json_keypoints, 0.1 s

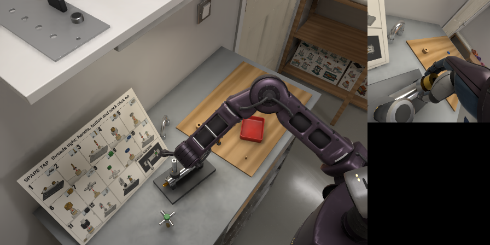R 501 -56 89, 0 0 -100, 33 -94 0, 36, tips 12 14 105, 20 64 106, 5 63 106, -8 34 56, -18 32 50. Base. Camera 193 365 965, 39 -47 -79, -78 -63 -1
{"arm": {"points": [501.4, -56.2, 209.0, 491.6, -29.6, 89.0, 510.4, -82.9, 88.9], "thumb": [12.5, 14.3, 104.7], "index": [19.7, 63.8, 105.7], "middle": [5.5, 62.9, 105.8], "ring": [-8.4, 34.0, 55.7], "little": [-17.9, 32.3, 49.7]}, "base": [0.0, 0.0, 0.000]}

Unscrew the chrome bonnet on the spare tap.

{"arm": {"points": [501.5, -56.0, 208.4, 494.0, -39.1, 88.4, 507.8, -72.9, 88.3], "thumb": [12.5, 19.6, 104.7], "index": [19.7, 55.2, 105.6], "middle": [5.5, 57.5, 105.4], "ring": [-8.4, 34.0, 55.8], "little": [-17.7, 32.3, 49.7]}, "base": [0.1, -0.1, 0.000]}
